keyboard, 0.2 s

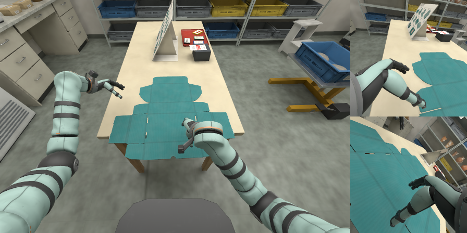R 52 496 272, -1 100 5, -26 -5 96, 81, tips 13 -11 103, 18 89 104, 3 90 105. L -258 444 475, 75 66 -2, 20 -24 -95, 81, tips 12 8 104, 18 -85 105, 3 -86 105. Base. Head 0 45. Camera 1334, 0 81 59, 100 0 0

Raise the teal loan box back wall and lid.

R> a22 r2 s5 k1 q1 L> r2 w8 k1 q3 l8 x2 index 0 1 0 middle 0 2 0
